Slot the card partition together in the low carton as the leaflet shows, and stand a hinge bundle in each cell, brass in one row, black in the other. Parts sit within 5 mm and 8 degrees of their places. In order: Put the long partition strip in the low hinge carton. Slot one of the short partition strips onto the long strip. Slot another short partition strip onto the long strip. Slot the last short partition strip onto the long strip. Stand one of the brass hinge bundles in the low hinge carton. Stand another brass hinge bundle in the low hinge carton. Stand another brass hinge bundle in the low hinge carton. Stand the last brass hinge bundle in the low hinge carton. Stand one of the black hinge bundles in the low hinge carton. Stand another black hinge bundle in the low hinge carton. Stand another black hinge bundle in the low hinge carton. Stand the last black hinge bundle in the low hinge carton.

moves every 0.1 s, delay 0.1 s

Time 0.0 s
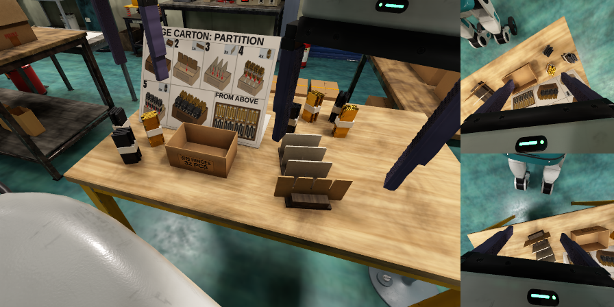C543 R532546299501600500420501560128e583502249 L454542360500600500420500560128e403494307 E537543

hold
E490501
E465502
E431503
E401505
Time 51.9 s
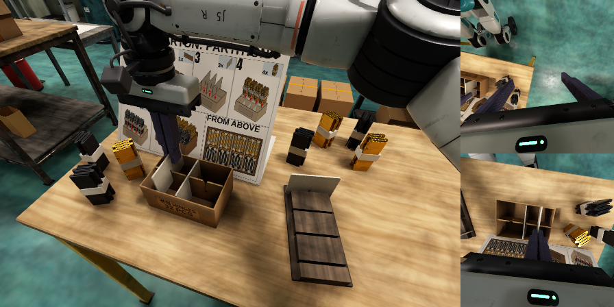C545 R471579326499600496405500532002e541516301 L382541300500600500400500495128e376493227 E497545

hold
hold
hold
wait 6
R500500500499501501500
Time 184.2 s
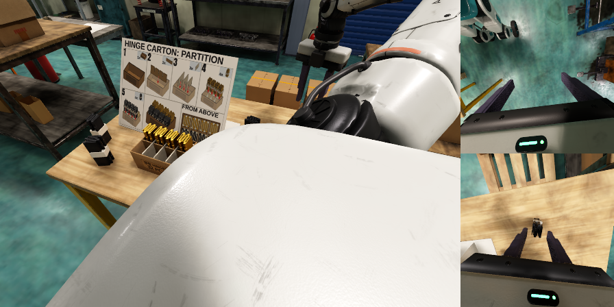C546 R563594400500600500578500437053e577499331 L389541148500600501466501406128e454493115 E430546

R499507499
R499511499
R500515499
R500517500500500500497
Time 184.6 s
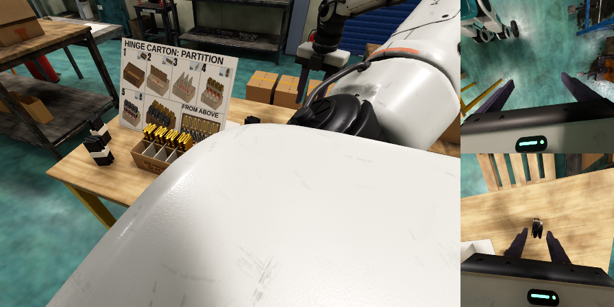C546 R563597400500600500578500437050e577500332 L389541148500600501466501406128e454493115 E430546

R499517501500500500496e502509504
R500513501
R499509501
hold
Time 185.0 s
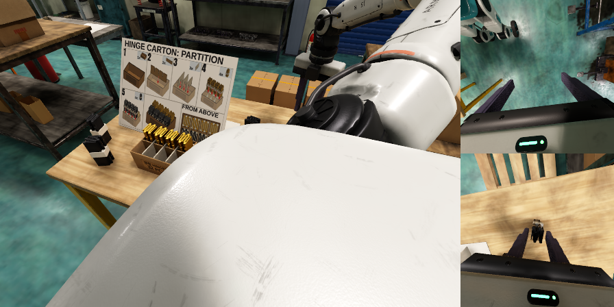C546 R563604400499600500578500437046e577504334 L389541148500600501466501406128e454493115 E430546

R500501500
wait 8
R500500500500500500460
R500500500500500500460
R500500500500500500460
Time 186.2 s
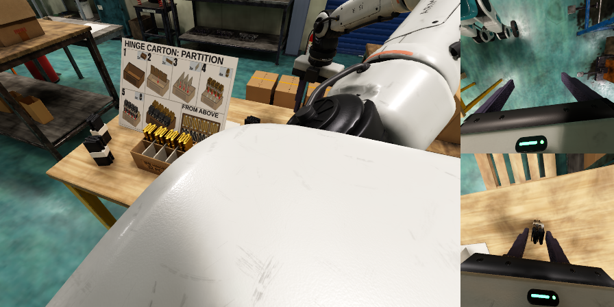C546 R563605400500600500578500437046e577504334 L389541148500600501466501406128e454493115 E430546

hold
R500500500501500500490
R500500500501500500490
R500500501500500500490
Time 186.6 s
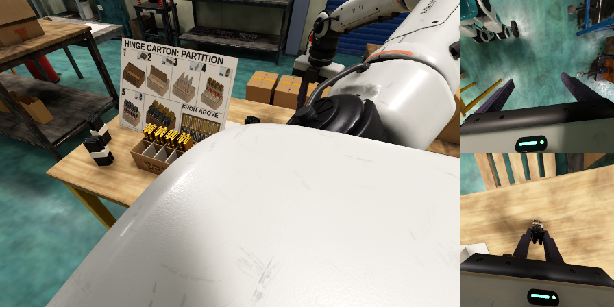C546 R563605400500600500578500437032e577504334 L389541148500600501466501406128e454493115 E430546

hold
hold
hold
hold
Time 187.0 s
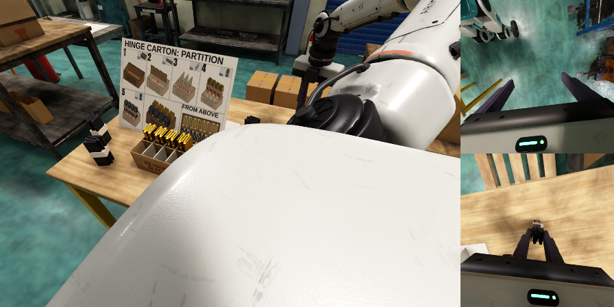C546 R563605400500600500578500437032e577504335 L389541148500600501466501406128e454493115 E430546

hold
R500495500
R500489500
R501480499
R500473499
R500464500
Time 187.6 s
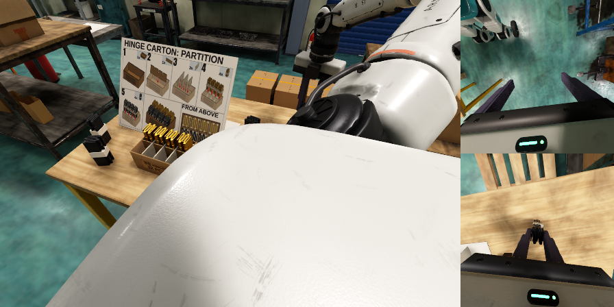C546 R563601400500600500578500437032e577502333 L389541148500600500466500406128e454493114 E430546

R499460501
R500460501
R501461500
R499460498
